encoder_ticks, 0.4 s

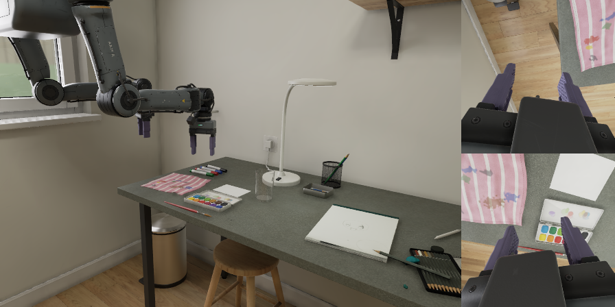R joints 7 0 -1 86 -7 -94 -17, 475 -226 912, 0 0 -100, 44 -90 0, 64. L joints 8 -3 -14 89 -5 -98 -1, 465 128 942, 0 0 -100, -35 -94 0, 64. Torso joints 620. Base. Camera -415 -1075 1199, 76 61 -23, 63 -78 1
2131,2043,2036,3027,1964,984,1850,64,2138,2019,1887,3066,1990,933,2037,64,620,0,0,2048

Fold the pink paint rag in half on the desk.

2146,2040,2036,2989,1874,1010,1736,49,2147,2008,1866,3020,1930,971,1960,49,620,0,0,2048
